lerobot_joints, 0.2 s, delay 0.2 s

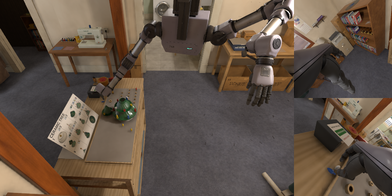R joints 2 35 44 13 -79 134, 186 -679 904, 0 0 -100, -88 -47 0, 13, tips 15 27 124, 22 66 126, 5 43 74, -11 40 66, -27 38 59. L joints -5 128 127 86 -36 55, 488 386 1466, 0 0 -100, -100 0 0, 96, tips 15 12 123, 26 -105 124, 5 -106 125, -16 -106 122, -40 -102 103. Torso joints 801. Base. Camera 1178 138 1996, -69 -25 -68, -32 95 -4
{"right_j1.pos": 2.4, "right_j2.pos": 35.2, "right_j3.pos": 43.8, "right_j4.pos": 12.9, "right_j5.pos": -79.2, "right_j6.pos": 134.4, "right_grip.pos": 13, "right_thumb_x.pos": 15.0, "right_thumb_y.pos": 27.1, "right_thumb_z.pos": 124.2, "right_index_x.pos": 22.2, "right_index_y.pos": 66.2, "right_index_z.pos": 125.7, "right_middle_x.pos": 5.0, "right_middle_y.pos": 43.3, "right_middle_z.pos": 74.2, "right_ring_x.pos": -11.3, "right_ring_y.pos": 39.8, "right_ring_z.pos": 65.7, "right_little_x.pos": -27.1, "right_little_y.pos": 37.7, "right_little_z.pos": 59.2, "left_j1.pos": -5.0, "left_j2.pos": 128.5, "left_j3.pos": 127.3, "left_j4.pos": 86.1, "left_j5.pos": -35.6, "left_j6.pos": 54.6, "left_grip.pos": 100, "left_thumb_x.pos": 15.0, "left_thumb_y.pos": 12.0, "left_thumb_z.pos": 123.1, "left_index_x.pos": 25.9, "left_index_y.pos": -105.4, "left_index_z.pos": 124.4, "left_middle_x.pos": 5.0, "left_middle_y.pos": -106.2, "left_middle_z.pos": 125.3, "left_ring_x.pos": -16.1, "left_ring_y.pos": -106.3, "left_ring_z.pos": 121.7, "left_little_x.pos": -39.7, "left_little_y.pos": -102.0, "left_little_z.pos": 103.2, "t1.pos": 801.5, "forward.pos": 0.0, "left.pos": 0.0, "turn_left.pos": 0.0}

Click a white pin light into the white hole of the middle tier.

{"right_j1.pos": 10.3, "right_j2.pos": 33.0, "right_j3.pos": 29.8, "right_j4.pos": 9.1, "right_j5.pos": -73.2, "right_j6.pos": 133.5, "right_grip.pos": 14, "right_thumb_x.pos": 15.1, "right_thumb_y.pos": 26.5, "right_thumb_z.pos": 124.4, "right_index_x.pos": 22.5, "right_index_y.pos": 66.3, "right_index_z.pos": 125.8, "right_middle_x.pos": 5.0, "right_middle_y.pos": 43.2, "right_middle_z.pos": 74.1, "right_ring_x.pos": -11.5, "right_ring_y.pos": 40.1, "right_ring_z.pos": 65.6, "right_little_x.pos": -27.5, "right_little_y.pos": 38.2, "right_little_z.pos": 59.1, "left_j1.pos": -5.0, "left_j2.pos": 128.5, "left_j3.pos": 127.3, "left_j4.pos": 86.1, "left_j5.pos": -35.6, "left_j6.pos": 54.6, "left_grip.pos": 100, "left_thumb_x.pos": 15.0, "left_thumb_y.pos": 12.0, "left_thumb_z.pos": 123.1, "left_index_x.pos": 25.9, "left_index_y.pos": -105.4, "left_index_z.pos": 124.4, "left_middle_x.pos": 5.0, "left_middle_y.pos": -106.2, "left_middle_z.pos": 125.3, "left_ring_x.pos": -16.1, "left_ring_y.pos": -106.3, "left_ring_z.pos": 121.7, "left_little_x.pos": -39.7, "left_little_y.pos": -102.0, "left_little_z.pos": 103.2, "t1.pos": 801.5, "forward.pos": 0.1, "left.pos": 0.0, "turn_left.pos": 0.0}
